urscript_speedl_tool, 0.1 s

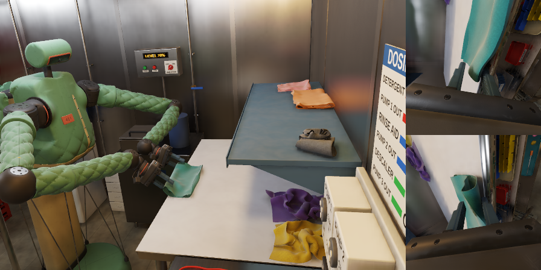R -209 712 1322, 77 64 -8, -63 77 7, 33. L -167 716 1551, 88 41 -26, -39 91 12, 33. Base. Camera 1646, -3 34 94, 100 8 0

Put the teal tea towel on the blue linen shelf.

speedl(in_tool([0.003, 0.006, -0.002, 0.00, 0.00, 0.00]), a=5) # right
rq_move(186) # right
speedl(in_tool([-0.001, 0.012, 0.002, 0.00, 0.00, 0.00]), a=5) # left
rq_move(186) # left
set_base([0.000, 0.000, 0.00])
